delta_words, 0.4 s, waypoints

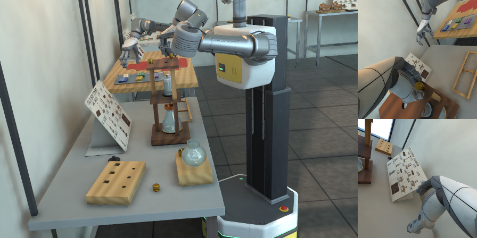R -303 411 2056, 0 100 0, -65 0 -76, 89, tips 10 -1 133, 26 104 135, 7 104 135, -11 44 71. L -62 317 1763, 0 100 0, 90 0 -44, 25, tips 15 -30 134, 26 -71 136, 6 -72 135, -11 -44 71. Base. Camera 727, -3 35 94, 100 7 0

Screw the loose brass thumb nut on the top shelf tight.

R right 0 open 1t500500500i500500500m500500500r500500500 L down 1 near 1 ccw 1 close 7t500500500i500504500m500508500r500500499 B500500500
